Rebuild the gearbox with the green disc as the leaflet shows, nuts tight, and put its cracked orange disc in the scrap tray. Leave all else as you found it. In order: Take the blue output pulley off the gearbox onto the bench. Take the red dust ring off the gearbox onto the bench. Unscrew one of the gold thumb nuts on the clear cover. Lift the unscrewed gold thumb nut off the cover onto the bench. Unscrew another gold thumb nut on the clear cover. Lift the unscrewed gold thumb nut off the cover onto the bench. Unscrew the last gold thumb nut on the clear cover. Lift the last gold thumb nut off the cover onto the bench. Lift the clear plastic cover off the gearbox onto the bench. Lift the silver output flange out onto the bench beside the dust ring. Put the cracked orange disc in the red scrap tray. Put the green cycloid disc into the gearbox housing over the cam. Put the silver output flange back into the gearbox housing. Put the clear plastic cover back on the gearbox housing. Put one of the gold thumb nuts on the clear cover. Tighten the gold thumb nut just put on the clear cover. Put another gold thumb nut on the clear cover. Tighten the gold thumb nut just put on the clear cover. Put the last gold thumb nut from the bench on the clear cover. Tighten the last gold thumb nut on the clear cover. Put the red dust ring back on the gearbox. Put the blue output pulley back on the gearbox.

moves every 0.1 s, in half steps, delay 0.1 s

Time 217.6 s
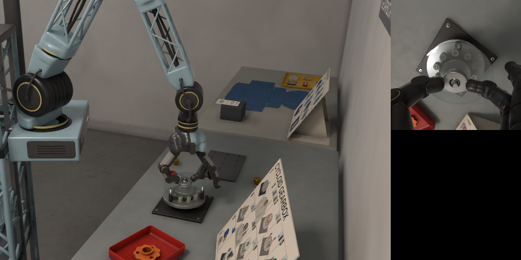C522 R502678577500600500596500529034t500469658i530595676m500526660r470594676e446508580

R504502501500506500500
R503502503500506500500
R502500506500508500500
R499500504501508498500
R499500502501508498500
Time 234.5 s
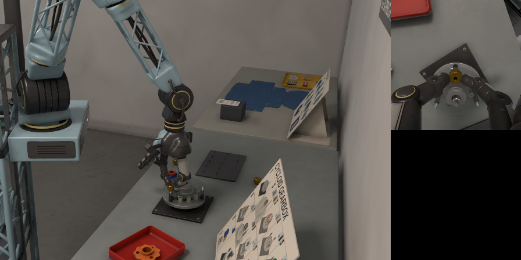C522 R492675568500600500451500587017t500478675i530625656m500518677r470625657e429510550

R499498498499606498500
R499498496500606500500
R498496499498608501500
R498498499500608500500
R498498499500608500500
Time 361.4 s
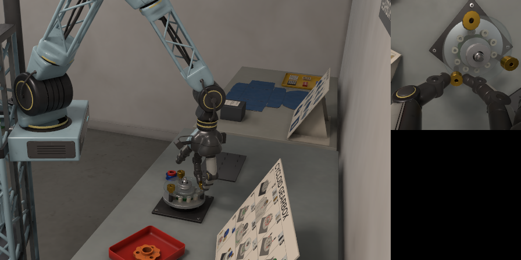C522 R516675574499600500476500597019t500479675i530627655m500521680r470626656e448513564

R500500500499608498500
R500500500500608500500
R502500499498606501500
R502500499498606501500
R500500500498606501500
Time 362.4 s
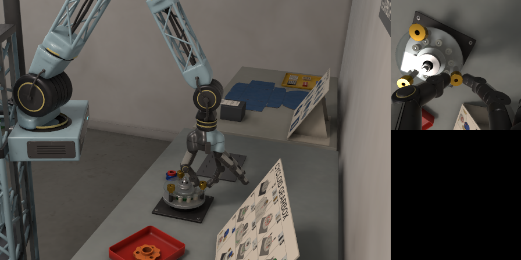C522 R515675574500600500600500492019t500479675i530627655m500521680r470626656e452510587

R500502500500606500500
R499502498500606500500
R500500500499606502500
R500500500501606502500
R500502500500606500500
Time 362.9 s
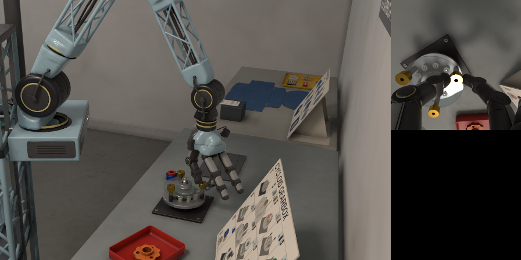C522 R516675574500600500552500415019t500479675i530627655m500521680r470626656e454511598

R499502498500608500500
R500502500498606501500
R500502500499606502500
R498502501500606500500
R500502500500608500500e511510539
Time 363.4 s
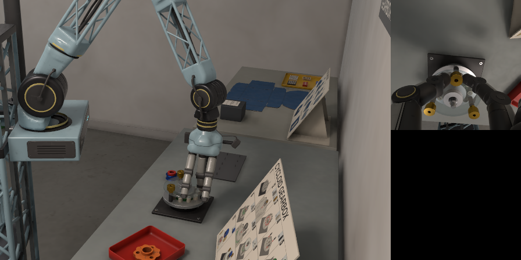C522 R516675574500600500461500408019t500479675i530627655m500521680r470626656e457513610

R498500501500608500500
R498502501500606500500
R498502501500606500500
R498502501500606500500
R500502500500606500500
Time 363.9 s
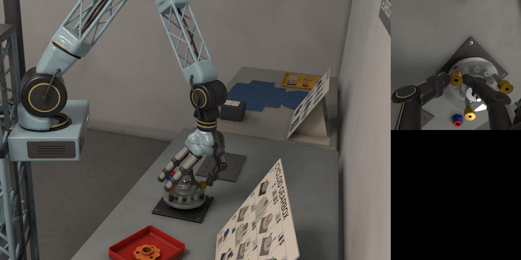C522 R516675574500600500401500487019t500479675i530627655m500521680r470626656e459516621

R500502500500606500500
R499502502500606500500
R501502502500606500500
R501502502500588500500
R501502502500548500500
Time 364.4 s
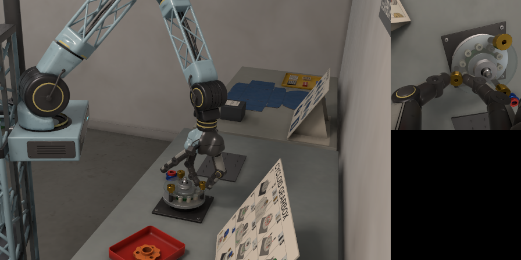C522 R516675574500600500428500570019t500479675i530627655m500521680r470626656e463523635

R501502502500514500500
hold
hold
Rt500500501m500496499e503506510
R501500502500492500500t500501500m500499500
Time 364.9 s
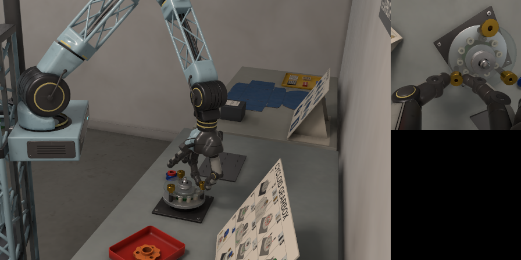C522 R516675574500600500433500575019t500478675i530627655m500521680r470626656e463524637

R501500502500458500500t500499500m500501500
R500500500500422500500
R500498500500398500500t500500499m500501500
R500496500500392500500t500499499m500501499
R501496502500392500500t500496499m500504499
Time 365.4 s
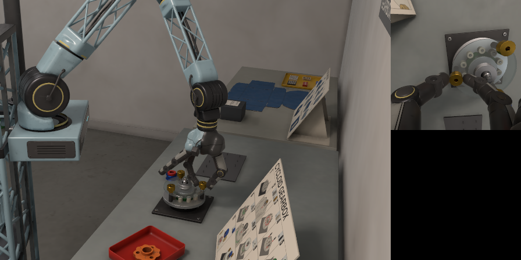C522 R516675574500600500401500511023t500476675i530627655m500523680r470626656e461519628

R500498500500392500500t500492500i500499501m500507499r500499501
R500500500500394500500m500505499
R500500500502394499500t500496501m500502499
R500500500502394499500t500499501i500499501
R498500501500392500500t500501501
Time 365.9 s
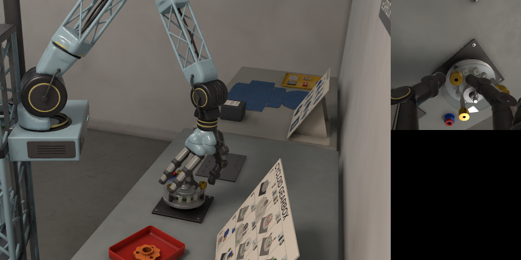C522 R516675574500600500426500432035t500469676i530626656m500528678r470625656e458514615

R498498501500394500500
R500498500500394500500
R499498498502394499500
R500500500502394499500
R498500501500394500500m500499500
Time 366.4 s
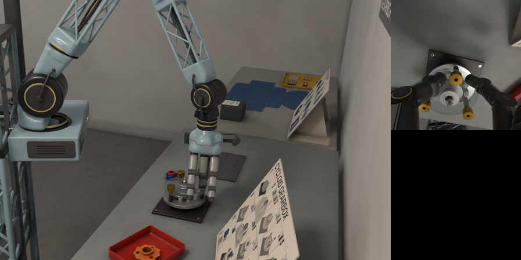C522 R516675574500600500521500402034t500470676i530625657m500528678r470625656e455511603

R500500500500394500500
R500500500500394500500
R499500498502394499500
R499500498502392501500
R499500498501392502500
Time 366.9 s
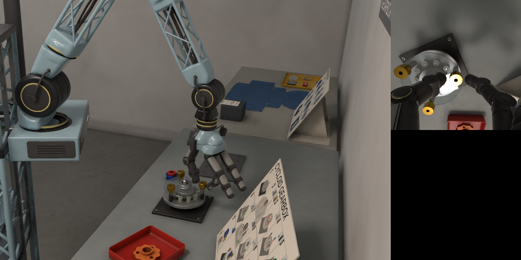C522 R516675574500600500587500451033t500471676i530625657m500527678r470625656e453510592

R500500500500394500500
R500500500502394499500
R499500498502394499500
R499500498500394500500
R500500500500394500500
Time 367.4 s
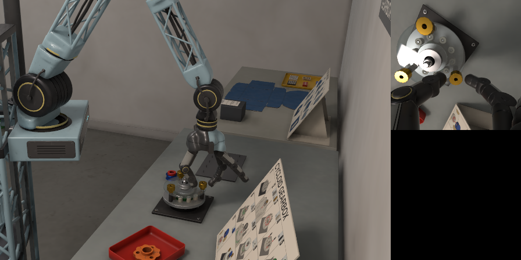C522 R516675574500600500591500542033t500471676i530625657m500527678r470625656e450510582

R500500500500394500500
R499500498500394500500
R500500500500394500500
R500500500500394500500
R500500500501394502500
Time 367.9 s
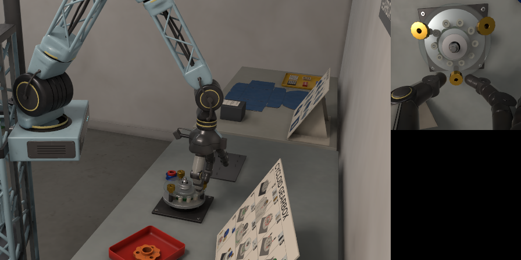C522 R516675574500600499519501598033t500471676i530625657m500527678r470625656e448511571

R500500500501394502500
R500500500502394499500
R500502500502394499500
R499500498500392500500
R502500499500392500500
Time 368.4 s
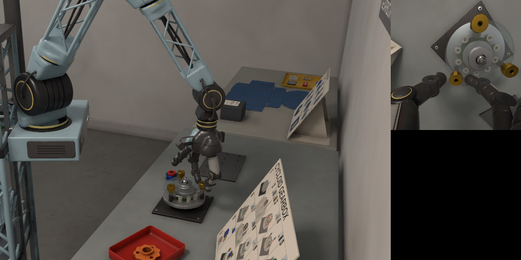C522 R516675574500600500431500573033t500471676i530625657m500527678r470625656e446514559

R501500502500394500500
R500502500500394500500
R500504500500396500500
R500502500501406502500
R500502500502418501500
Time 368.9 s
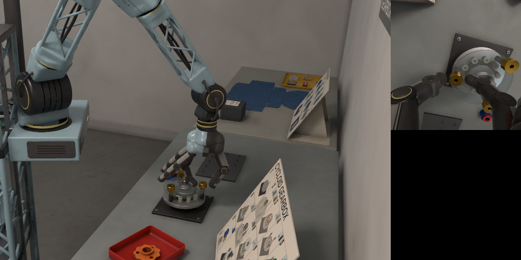C522 R516675574499600499401499483033t500471676i530625657m500527678r470625656e445519546

R500502500502430499500e493528444
R500502500500456500500
Re496512478
R501500502500498500500
hold
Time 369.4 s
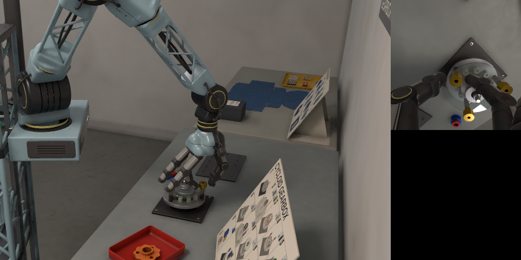C522 R516675574499600500410499457033t500471676i530625657m500527678r470625656e444524538

hold
Rt500509500i500501499m500495501r500501499
hold
Rm500494501
Rm500492499
